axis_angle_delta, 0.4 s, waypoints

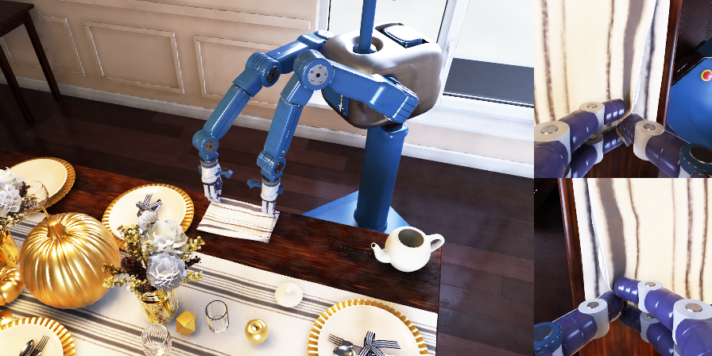R 658 -14 40, 0 15 -99, 71 70 11, 0, tips 0 -8 146, 12 2 147, -12 3 147. L 511 136 40, 0 -5 -100, -71 -71 4, 0, tips 0 6 146, 12 -5 148, -12 -5 148. Camera 1003 1125 1220, -32 -66 -68, -89 46 -2

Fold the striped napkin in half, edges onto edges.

right position: 0.2 0.2 -0.8; rotation: -0.83 0.54 0.14 2.1; gripper: 0.0; thumb: 0.0 1.5 -0.7; index: 0.0 -1.2 -0.6; middle: 0.0 -1.1 -0.5
left position: 0.1 0.1 -0.8; rotation: -0.74 0.03 0.67 0.5; thumb: 0.0 -1.5 -0.7; index: 0.0 1.4 -0.6; middle: 0.0 1.3 -0.6
